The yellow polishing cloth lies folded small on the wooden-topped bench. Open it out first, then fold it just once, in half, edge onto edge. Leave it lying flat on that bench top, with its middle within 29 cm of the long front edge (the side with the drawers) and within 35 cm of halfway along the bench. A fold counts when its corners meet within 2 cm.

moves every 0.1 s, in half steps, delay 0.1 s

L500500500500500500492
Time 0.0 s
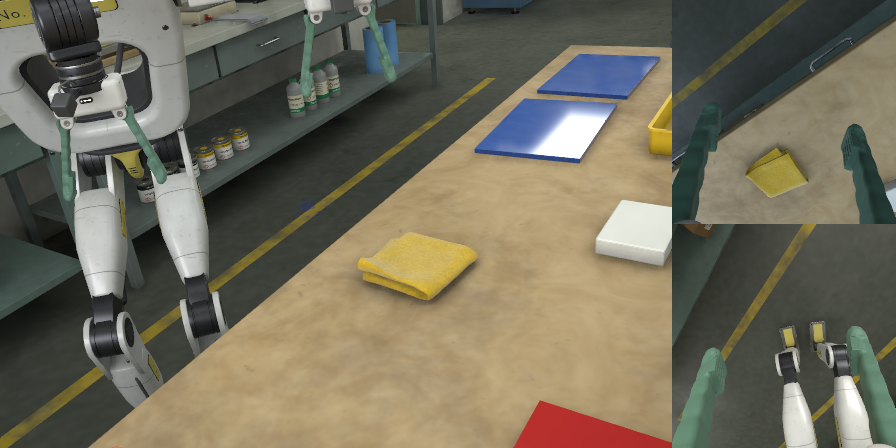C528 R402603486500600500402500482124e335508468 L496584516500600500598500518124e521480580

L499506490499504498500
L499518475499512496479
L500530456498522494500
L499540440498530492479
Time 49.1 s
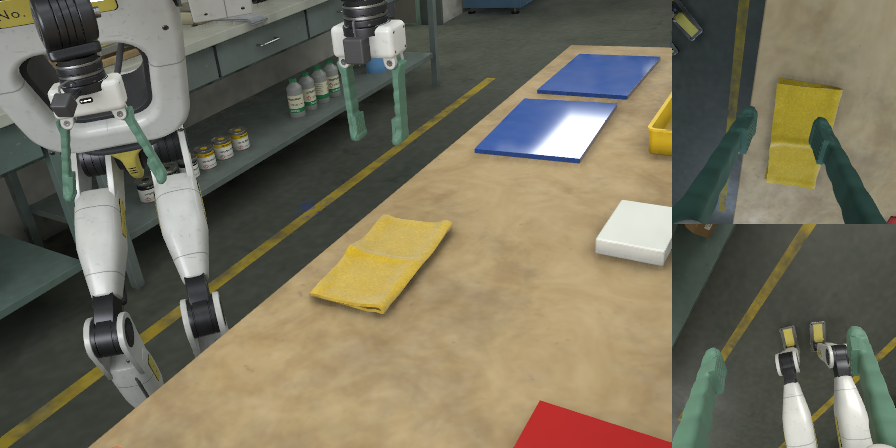C528 R402603486500600500402500482124e335508468 L505598492500600500585500447056e526494557

hold
hold
hold
hold
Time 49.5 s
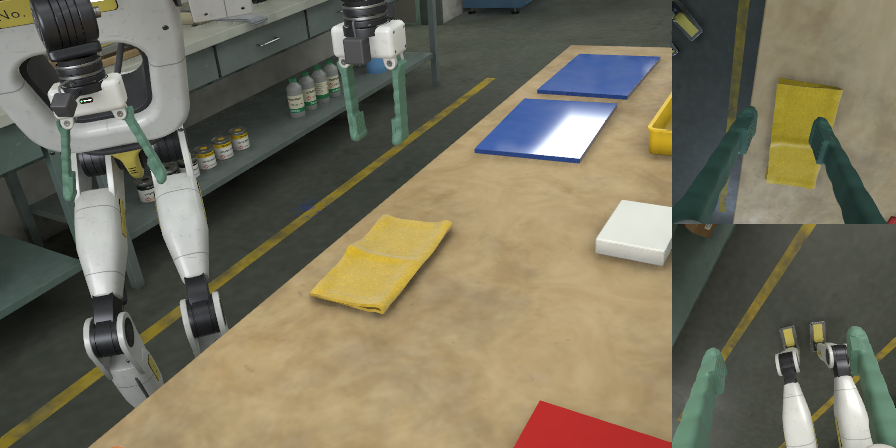C528 R402603486500600500402500482124e335508468 L505598492500600500585500447056e526494557

done
